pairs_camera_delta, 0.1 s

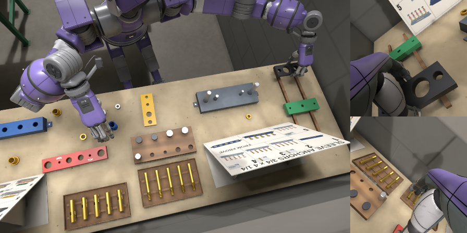R -235 14 691, -4 31 95, 41 87 -27, 96, tips 15 -12 123, 21 106 124, 4 106 125, -13 107 122. L 561 -233 1010, -4 31 95, -20 -93 30, 50, tips 15 -16 124, 24 -80 125, 7 -80 125, -10 -41 57. Base. Camera 920, 4 -31 -95

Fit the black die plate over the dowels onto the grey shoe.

R: position x=-1 y=+0 z=+0 | L: position x=-1 y=-1 z=-3 rotation rx=+0.0 ry=+0.1 rz=+0.0 grip=-15 thumb thumb_x=+3 thumb_y=-35 thumb_z=-10 index index_x=-2 index_y=+19 index_z=-4 middle middle_x=-1 middle_y=+19 middle_z=-5 ring ring_x=+0 ring_y=-1 ring_z=-1
